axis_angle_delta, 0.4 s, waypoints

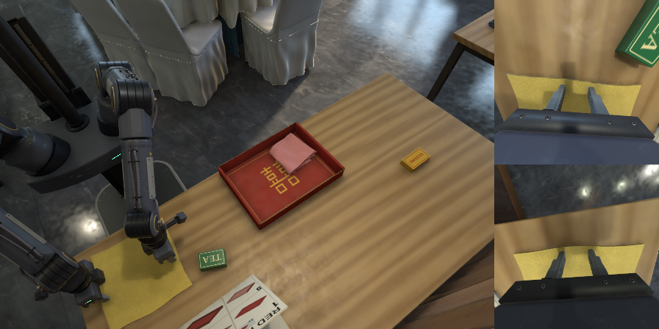R 574 -157 796, 0 0 -100, -100 8 0, 44. L 589 57 796, 1 0 -100, 100 -7 1, 44. Base. Camera 1005 157 1706, -49 26 -83, 56 82 -8

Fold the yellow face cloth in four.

right position: 0.0 0.0 -0.3; rotation: -0.18 0.92 -0.36 0.1; gripper: 3.9
left position: -0.1 0.1 -0.3; rotation: 0.82 0.54 0.18 0.1; gripper: 4.1
base: 0.0 0.0 0.0
